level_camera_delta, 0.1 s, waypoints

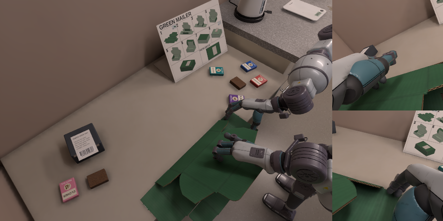R 330 803 515, -30 93 -23, -70 -5 72, 97, tips 24 1 154, 30 118 155, 8 120 154. L 242 728 303, -18 98 8, 90 20 -38, 0, tips 83 -118 99, 33 -101 129, 7 -104 137. Base. Camera 1628, 0 81 59, 100 0 0

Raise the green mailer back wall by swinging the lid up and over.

R502509499500499499501t497497500i500499500m498498501 L477526524498500495500t501500500i500500500m500500501 B500500500
